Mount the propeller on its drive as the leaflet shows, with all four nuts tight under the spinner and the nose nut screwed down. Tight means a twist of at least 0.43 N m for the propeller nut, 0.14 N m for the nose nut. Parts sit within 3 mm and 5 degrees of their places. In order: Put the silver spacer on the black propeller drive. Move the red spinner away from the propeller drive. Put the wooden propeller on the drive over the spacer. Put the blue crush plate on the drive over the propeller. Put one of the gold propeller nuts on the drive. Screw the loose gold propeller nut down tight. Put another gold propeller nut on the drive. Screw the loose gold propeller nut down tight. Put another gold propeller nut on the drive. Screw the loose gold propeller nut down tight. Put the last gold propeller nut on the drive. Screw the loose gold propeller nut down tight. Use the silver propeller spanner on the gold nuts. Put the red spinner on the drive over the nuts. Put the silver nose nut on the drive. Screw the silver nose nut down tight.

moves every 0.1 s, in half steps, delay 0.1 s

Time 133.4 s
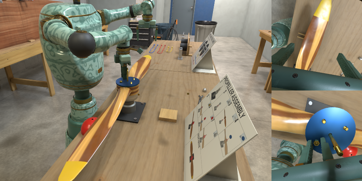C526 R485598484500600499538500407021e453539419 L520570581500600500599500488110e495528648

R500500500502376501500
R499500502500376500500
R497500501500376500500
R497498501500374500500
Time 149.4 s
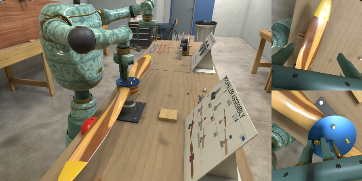C526 R485598484500600500574500433021e453536419 L520570581500600500599500488110e495528648

R500498500500376500500
R498498499500374500500
R499498502500376500500
R499498502500376500500
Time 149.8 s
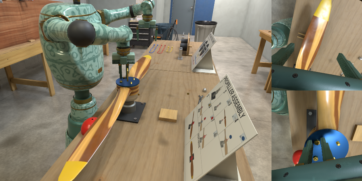C526 R485598483500600500599500516021e453530420 L520570582500600500599500488110e495528648

R500498500500374500500
R498500499500376500500
R498500499500376500500
R500500500500374500500
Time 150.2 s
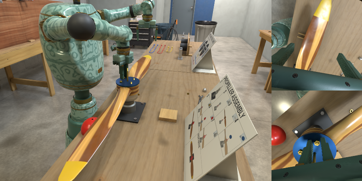C526 R485598483500600500549500587021e454525421 L520570581500600500599500488110e495528648

R500498500500376500500
R499500502499386502500
R497500501499426502500
R500498500500470500500
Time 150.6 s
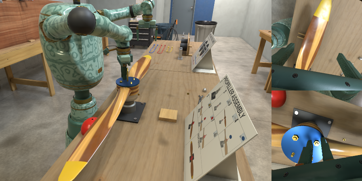C526 R485598484500600500468500595021e454521422 L520570581500600500599500488110e495528648

hold
hold
R500500500500496500486
R501502498500500500500
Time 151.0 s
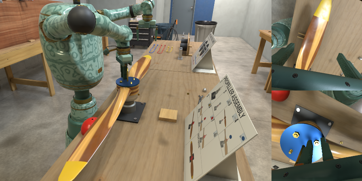C526 R485598484500600500462500593021e454520422 L520570581500600500599500488110e495528648

R499500497500540500500
R498500499500586500500
R498500499500612500500
R498500499500616500500
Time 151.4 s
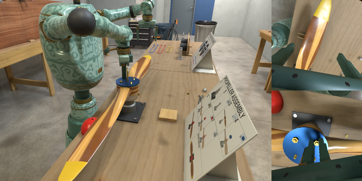C526 R485598483500600500500500600012e454521422 L520570582500600500599500488110e495528648

R498500499500616500500
R498500499500616500500
R498500499500616500500
R498500499500616500500
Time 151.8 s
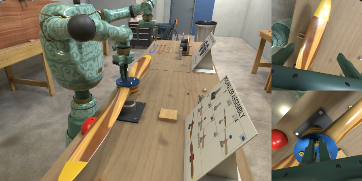C526 R485598484500600500574500567012e454526421 L520570582500600500599500488110e495528648

R498500499500616500500
R498500499500618500500
R498500499500614500500
R498500499500614500500
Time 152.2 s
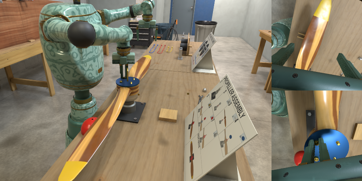C526 R485598484500600500599500490012e453531420 L520570582500600500599500488110e495528648

R497500498500616500500
R497500498500618500500
R497500498500616500500
R497500498500616500500
